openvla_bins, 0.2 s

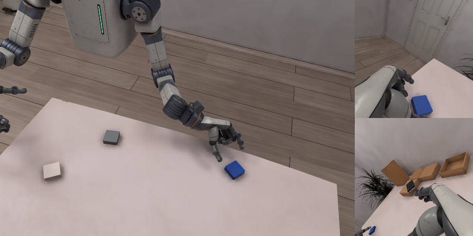R -439 -32 754, 95 22 21, -4 76 -65, 96, tips 15 -12 123, 21 106 124, 4 106 125, -13 107 122, -28 104 102. L 165 105 877, 40 92 2, -84 37 -40, 49, tips 15 -3 124, 16 -91 126, 6 -43 74, -10 -40 66, -21 -39 59. Camera 782, 7 -65 -75

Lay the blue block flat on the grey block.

128 128 128 128 128 128 255 128 128 128 128 128 128 128 128 128 128 128 128 128 128 128 131 133 128 130 127 129 121 128 125 128 128 131 128 128 128 128 128 128 128 128 128 128
